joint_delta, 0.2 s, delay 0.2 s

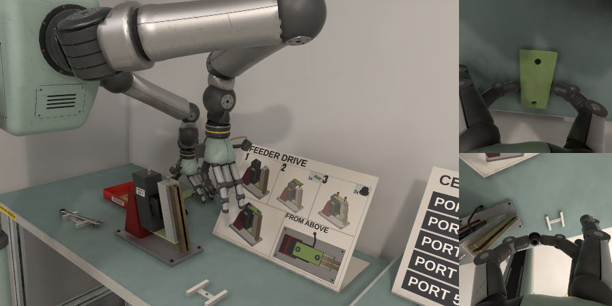R joints 113 55 -127 137 -68 -4 -94, 364 -259 215, 0 0 -100, -17 -99 0, 14, tips 0 -18 129, 23 79 145, 0 14 131, -23 78 145. L joints 71 7 -108 31 -62 7 37, 647 175 3, 0 -1 -100, -14 99 -1, 48, tips 0 34 129, 23 -103 129, 0 -32 131, -23 -101 131. Torso joints 808. Base. Camera -307 -938 598, 70 66 -28, 70 -71 6

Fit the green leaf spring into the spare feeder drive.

R500500500500500500500486t500507497i500501500m500490494r500500500 L498495497491502504498500t500500500i500500499m500500500r500497497
